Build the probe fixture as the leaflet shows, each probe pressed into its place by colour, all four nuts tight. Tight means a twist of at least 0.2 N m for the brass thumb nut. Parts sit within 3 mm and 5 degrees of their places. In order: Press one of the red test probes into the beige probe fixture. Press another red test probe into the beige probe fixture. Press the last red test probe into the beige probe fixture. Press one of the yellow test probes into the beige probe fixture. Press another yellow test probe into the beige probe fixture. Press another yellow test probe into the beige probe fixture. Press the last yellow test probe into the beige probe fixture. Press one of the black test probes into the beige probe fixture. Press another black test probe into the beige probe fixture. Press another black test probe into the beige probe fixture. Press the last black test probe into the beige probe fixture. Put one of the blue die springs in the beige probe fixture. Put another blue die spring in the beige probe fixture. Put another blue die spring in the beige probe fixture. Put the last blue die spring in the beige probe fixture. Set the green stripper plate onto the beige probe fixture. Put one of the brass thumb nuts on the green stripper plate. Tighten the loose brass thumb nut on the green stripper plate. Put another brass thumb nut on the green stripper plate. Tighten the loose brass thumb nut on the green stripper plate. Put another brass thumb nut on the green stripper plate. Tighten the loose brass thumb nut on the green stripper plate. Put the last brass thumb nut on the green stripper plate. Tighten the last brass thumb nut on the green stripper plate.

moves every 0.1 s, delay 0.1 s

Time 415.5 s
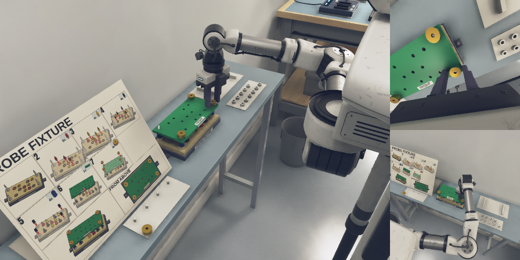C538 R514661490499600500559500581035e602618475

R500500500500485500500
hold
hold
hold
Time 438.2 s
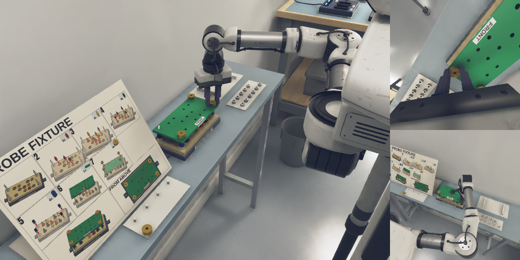C538 R514661491500600500406500467023e603604472

hold
R501499501500506500500
R501499501500512500500
R501499501500515500500
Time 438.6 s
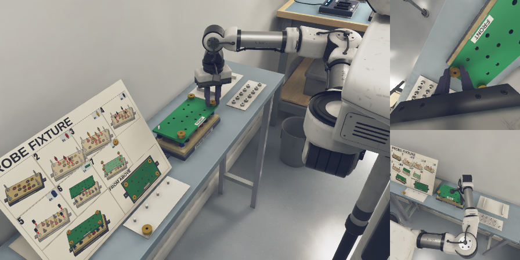C538 R514661491500600500403500475023e603603472

R501499501500514500500
R501499501500509500500
hold
hold
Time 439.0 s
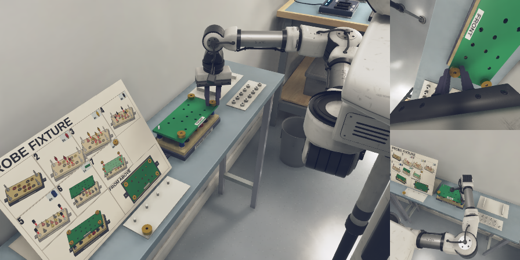C538 R514661491500600500401500487023e603602472

R501499501500501500500
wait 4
R501499501500506500500
R501499501500512500500
R501499501500515500500
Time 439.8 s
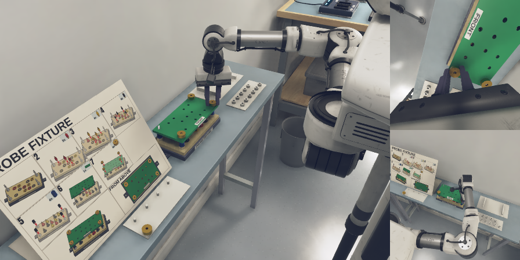C538 R514661491500600500400500492023e603602472

R501499501500514500500
R501499500500510499500
hold
hold
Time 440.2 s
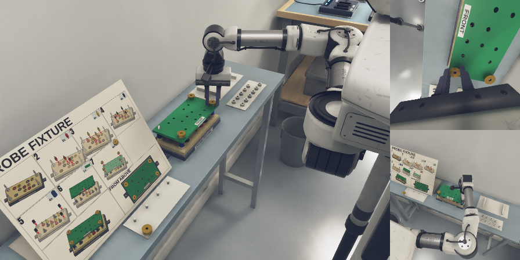C538 R514661491500600500400500507023e602601472

hold
R501499500500501500500
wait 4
R501499500500507500500
R501499500500512500500
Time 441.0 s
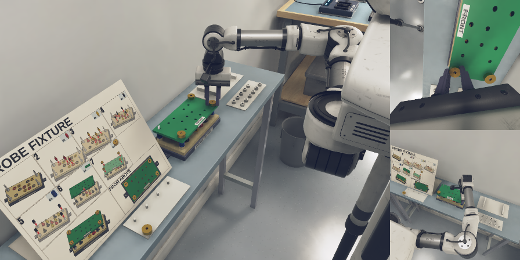C538 R514661491500600500400500508023e603601472

R501499500500516500500
R500499500500515500500
R500499500500511500500
hold
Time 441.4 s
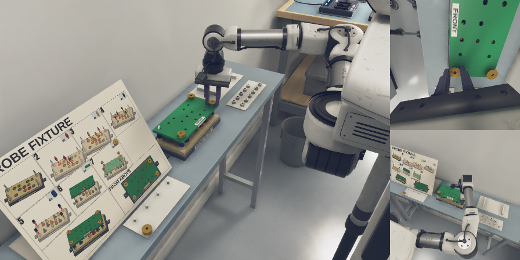C538 R514661491500600500404500526024e602600471

hold
hold
hold
hold
hold
R500498500
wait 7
R500498499500506500500e499501501
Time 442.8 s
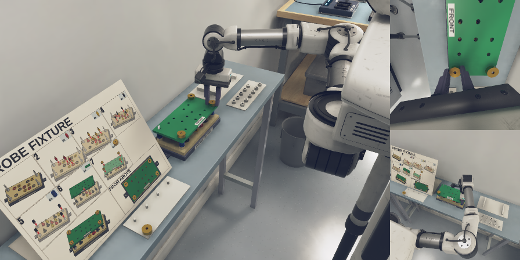C538 R514661491500600500404500529024e602599471

R500499499500512500500
R500499499500516500500
R500499500500515500500
R500499500500510500500
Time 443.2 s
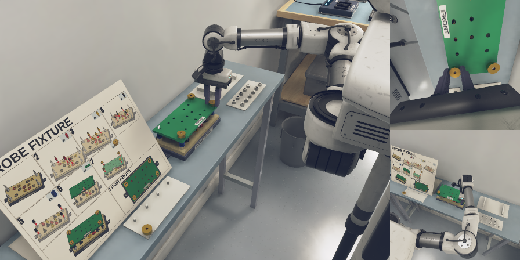C538 R514661490500600500411500545025e602599471

hold
hold
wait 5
R501499500500506500500
R501499500500512500500
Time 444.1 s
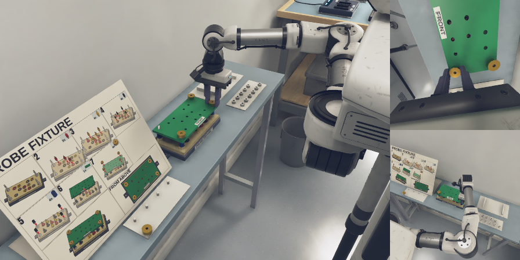C538 R514661491500600500412500548025e602598471

R501499500500516500500
R500499499500515500500
R500499499500509500500
hold
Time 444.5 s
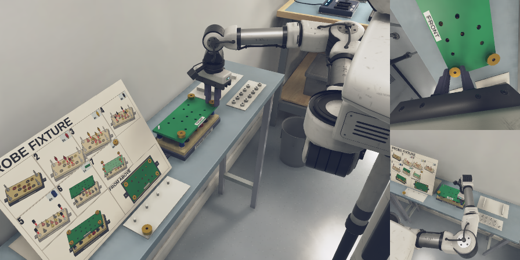C538 R514661491500600500424500564025e602597471

R501499500500501500500
hold
hold
R501499500500506499500
R501499500500512499500
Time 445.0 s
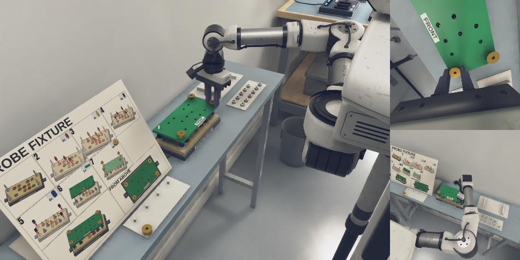C538 R514661491500600500425500566025e602597471

R500499500500515500500
R500499500499513500500
R500499500499508500500
R500499500500504500500
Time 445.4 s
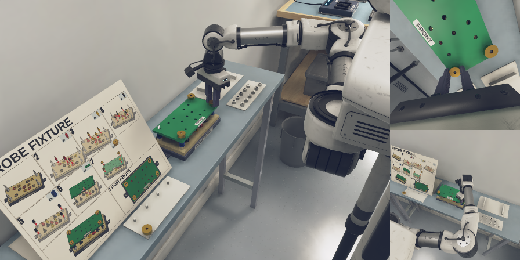C538 R514661491500600499438501578024e602595470

hold
hold
R500499500500500500515
hold
hold
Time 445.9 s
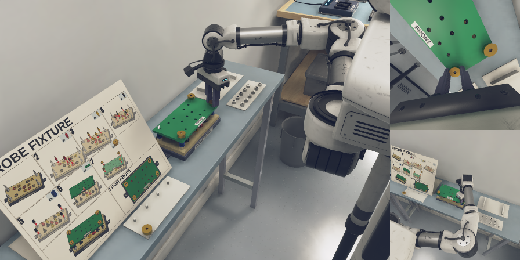C538 R514661491500600500439500579023e602595470

hold
hold
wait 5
R501501500
hold
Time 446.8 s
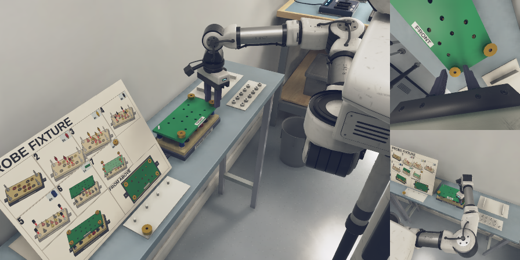C538 R514661491500600500439500580038e602595470

hold
hold
R499497500
R499493500
R499488499
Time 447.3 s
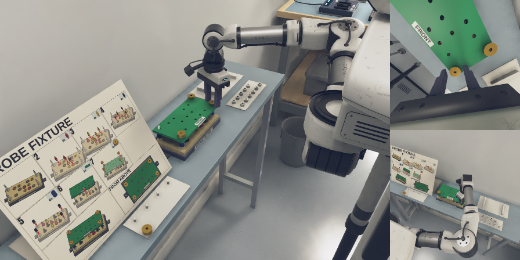C538 R514660491500600500439500579038e602595470

R500485497500499500500
R500486490500495500500
R498490482500491500500
R497495474500487500500
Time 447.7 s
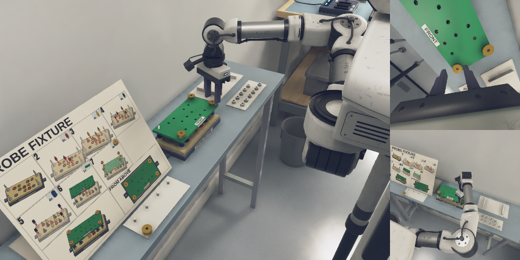C538 R514655487500600500434500575038e602592469

R496497469500484500500
R494499465500482500500e498503501
R491499464500481500500
R488500463499480500500
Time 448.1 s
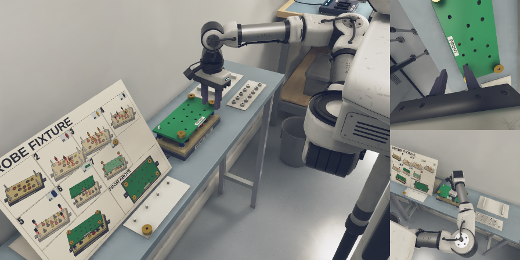C538 R511654473500600500418500557038e602592469

R487499463499480500500
R487500463500480500500
R487500463500480500500
R487500463500480500500
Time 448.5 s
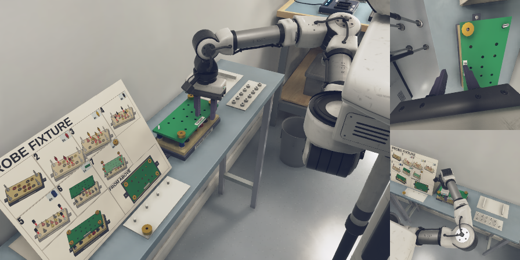C538 R506654458500600500405500532038e595592471

R488500463500480500500
R489500463500480500500
R488500462499481500500e475503506
R486501461499481500500
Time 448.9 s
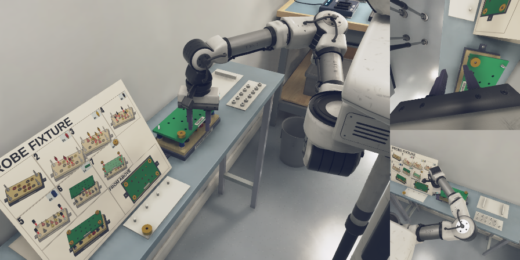C538 R501654443500600500400500504038e586592473

R484502461499480500500
R482503460500480500500
R481503459500480500500
R481504458500481500500
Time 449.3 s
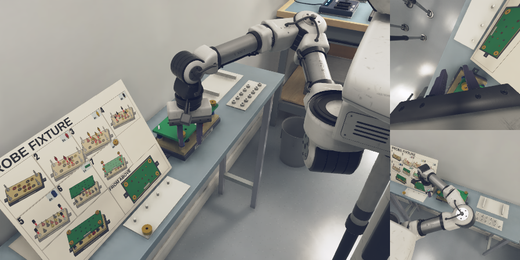C538 R494655426501600500403501476038e571592474

R480505458500481500500
R480506458500480500500e453505494
R480506458499480500500
R481506459499480500500
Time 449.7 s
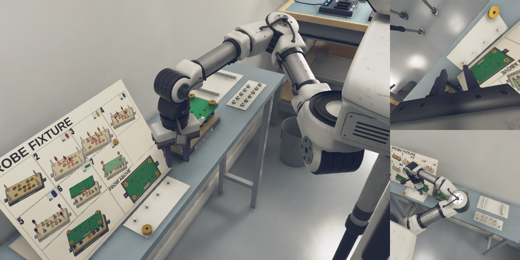C538 R486657409501600500413501450038e551593471

R482505460500481501500
R482506460500480501500
R481509462500480500500
R482513465499480500500
